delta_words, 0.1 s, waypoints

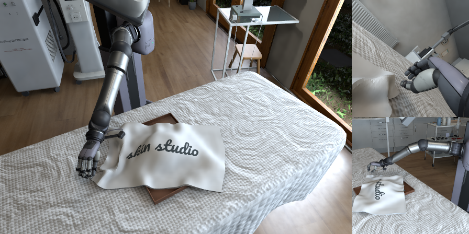R -291 681 460, -3 84 -54, -18 -54 -82, 13, tips 12 27 105, 17 52 105, 3 52 105, -11 53 102. Camera 727, 0 67 74, 100 0 0

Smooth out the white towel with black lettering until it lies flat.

R left 5 down 26 near 2 ccw 1 tipleft 1 open 1t500499500i500500500m500500500r500500500
